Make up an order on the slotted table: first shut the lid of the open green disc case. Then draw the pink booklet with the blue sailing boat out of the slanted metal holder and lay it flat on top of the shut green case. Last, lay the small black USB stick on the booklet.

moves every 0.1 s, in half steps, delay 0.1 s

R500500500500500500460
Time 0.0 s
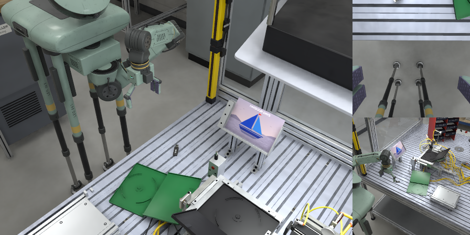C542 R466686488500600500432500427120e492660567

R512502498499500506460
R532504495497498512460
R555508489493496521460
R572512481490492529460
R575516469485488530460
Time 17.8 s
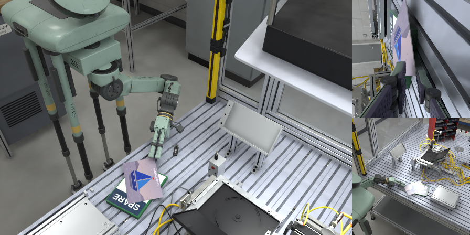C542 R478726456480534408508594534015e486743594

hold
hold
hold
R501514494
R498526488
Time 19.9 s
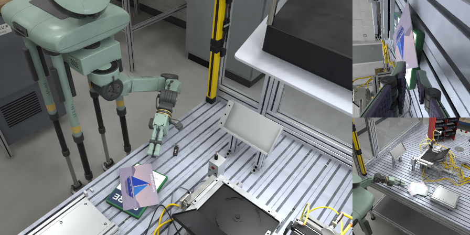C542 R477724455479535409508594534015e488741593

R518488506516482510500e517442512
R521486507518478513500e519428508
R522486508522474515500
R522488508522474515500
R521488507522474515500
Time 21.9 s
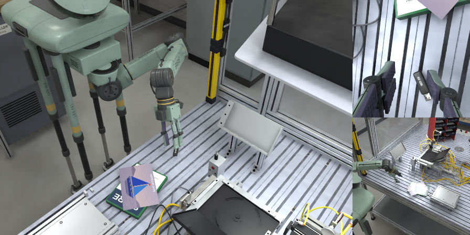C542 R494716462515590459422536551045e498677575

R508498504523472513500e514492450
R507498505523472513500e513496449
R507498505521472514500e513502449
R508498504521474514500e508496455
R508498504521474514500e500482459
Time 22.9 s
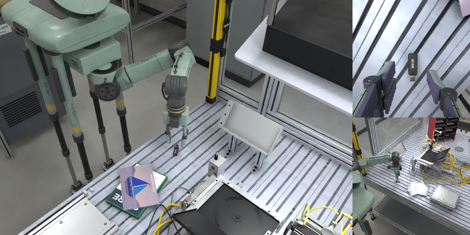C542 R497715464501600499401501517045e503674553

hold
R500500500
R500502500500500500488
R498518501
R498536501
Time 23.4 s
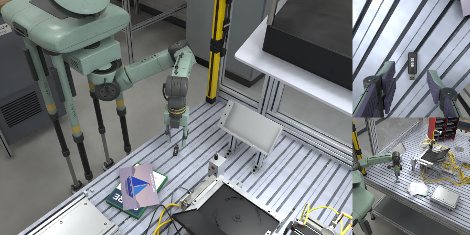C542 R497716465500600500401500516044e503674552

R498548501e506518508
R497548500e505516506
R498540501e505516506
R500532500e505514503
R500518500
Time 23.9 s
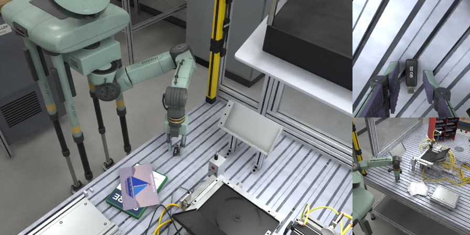C542 R497728465500600500401500516033e504679554

hold
hold
R500500500
R500500500500500500478
hold
hold
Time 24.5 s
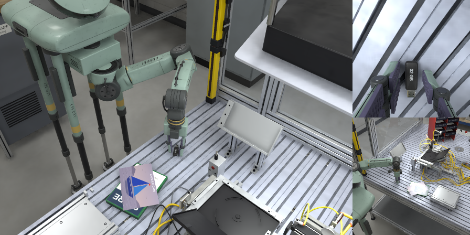C542 R497729465500600500401500516030e505679554

hold
hold
hold
R500498500500500500493
R500482500500500500504
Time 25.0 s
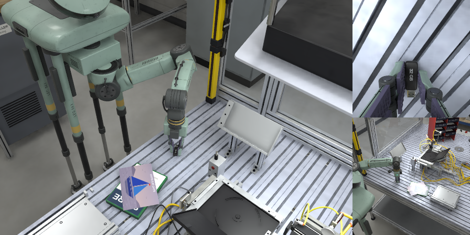C542 R497729465500600500401500516017e505679554

R502464499
R502458499
R500462500
R500478500
hold
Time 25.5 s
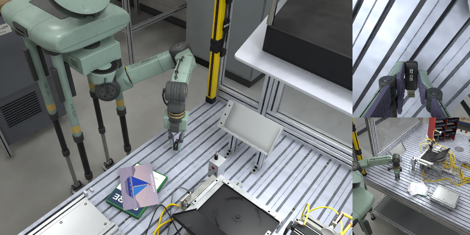C542 R497720465500600500401500516017e504676553

hold
hold
R488496484e497490487
R474492464e497484467
R459490446e496482444
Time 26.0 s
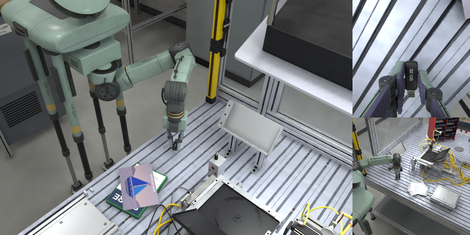C542 R494719461500600500401500516017e503674549

R447492433e495486430
R440496425499500498500e491486421
R439500423e487488419
R437502420e492508412
R437504420e492524407
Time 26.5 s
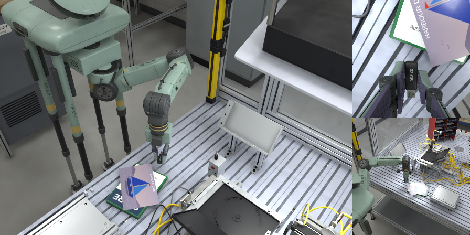C542 R481718444501600500401501516017e501671533

R439504420e484516413
R441504422e474504416
R447510430e473502427
R458520444e478508443
R477530467e491514469
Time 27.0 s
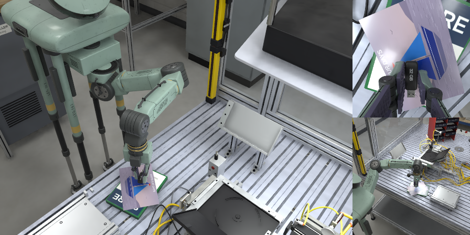C542 R465720424501600500401501516017e496674509

R494532489e502514493
R500522500
hold
hold
hold
R500502500500500500522
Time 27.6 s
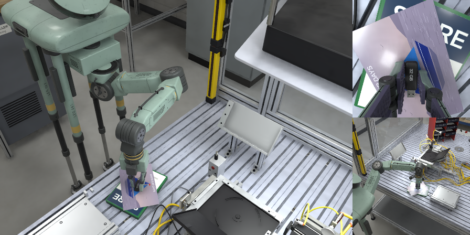C542 R464725421501600500401501516017e495676505

hold
hold
hold
hold
hold
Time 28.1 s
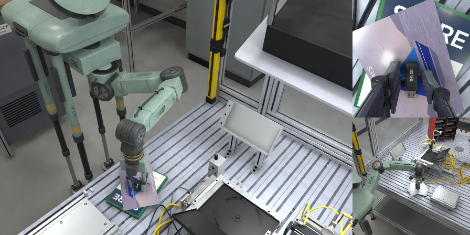C542 R464725421501600500401501516036e495677505

R500494500
R500474500
R500450500
R500426500e483468498
R501414502e479460499
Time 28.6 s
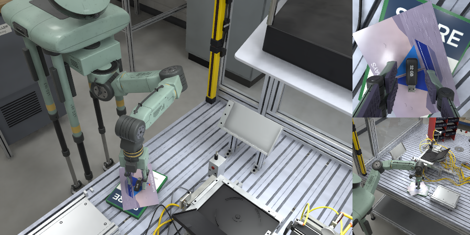C542 R464718421501600500401501516040e493673504

R500424503e480466498
R498442501e485476497
R500470500e492488496
Re496494498
hold
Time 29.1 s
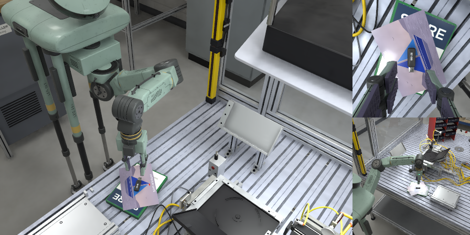C542 R463703421501600500401501516039e490667504

R500500500
hold
hold
hold
hold
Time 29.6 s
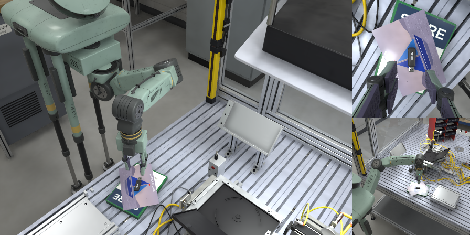C542 R464702421501600500401501516040e490667504

hold
hold
hold
hold
hold
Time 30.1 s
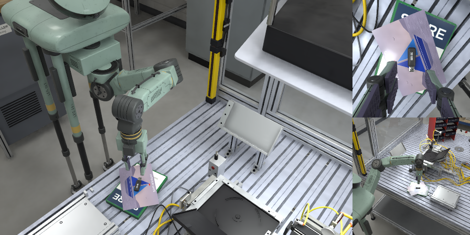C542 R464703421501600500401501516040e490667504

done
